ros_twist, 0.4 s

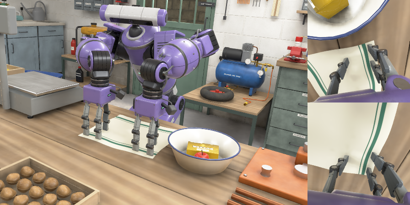R 681 236 821, 1 0 -100, 100 9 1, 65. L 663 440 821, 1 0 -100, 100 9 1, 65. Camera 1435 913 1264, -81 -49 -31, -53 84 7

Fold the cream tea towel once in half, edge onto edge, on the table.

right_twist: {linear: {x: 0.001, y: 0.004, z: -0.001}, angular: {x: 0.01, y: 0.01, z: 0.00}}
right_gripper: {position: 0.055}
left_twist: {linear: {x: 0.001, y: -0.005, z: 0.000}, angular: {x: 0.00, y: 0.00, z: 0.00}}
left_gripper: {position: 0.057}
